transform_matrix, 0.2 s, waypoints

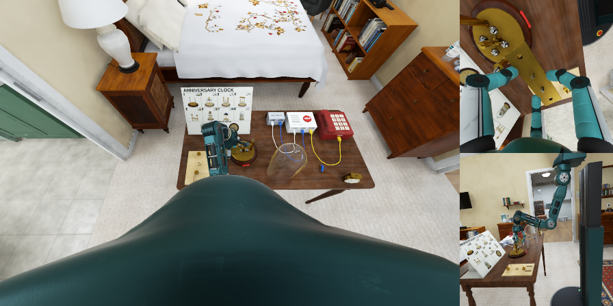R 479 -12 172, -1 1 -100, -55 83 1, 56, tips 0 -43 152, 24 14 153, -33 19 151. Base. Head -3 62. Camera 94 -3 877, 46 -2 -89, -5 -100 0
matrix: -0.832 -0.555 -0.006 0.479 -0.555 0.832 0.011 -0.012 -0.001 0.012 -1.000 0.172; gripper: 0.056; thumb: 0.000 -0.043 0.152; index: 0.024 0.014 0.153; middle: -0.033 0.019 0.151
base: 0.000 0.000 0.000
head: -0.052 1.089

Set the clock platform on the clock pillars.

matrix: -0.817 -0.577 0.002 0.510 -0.577 0.817 0.002 -0.055 -0.003 0.000 -1.000 0.187; gripper: 0.042; thumb: 0.000 -0.032 0.149; index: -0.004 -0.002 0.138; middle: -0.016 0.009 0.145
